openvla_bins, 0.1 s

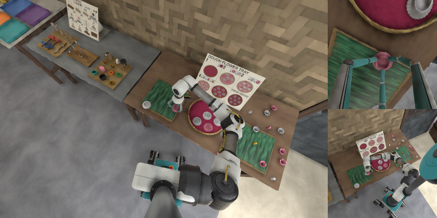R 99 -13 1144, 0 39 92, -55 77 -32, 39, tips 0 -25 199, 22 13 200, -24 14 199. Base. Camera 1077, 0 -39 -92

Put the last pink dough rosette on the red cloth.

128 127 124 128 128 128 33 128 128 128 128 128 128 128 128 128 128 128 128
